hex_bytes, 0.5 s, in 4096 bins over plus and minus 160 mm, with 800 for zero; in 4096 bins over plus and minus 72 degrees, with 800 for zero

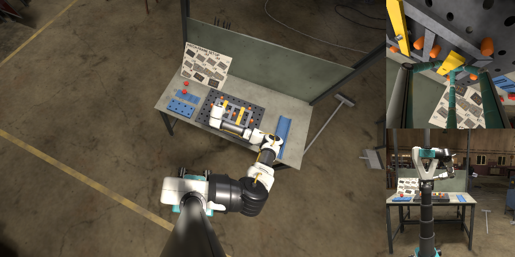R 228 1113 599, 27 82 50, -90 3 43, 18, tips 0 -28 198, 3 8 196, -4 9 196. Base. Camera 2040, 0 93 36, 100 0 0

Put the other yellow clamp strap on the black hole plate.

8207FF8338067B780BC7A800800800800800800800800800800800800
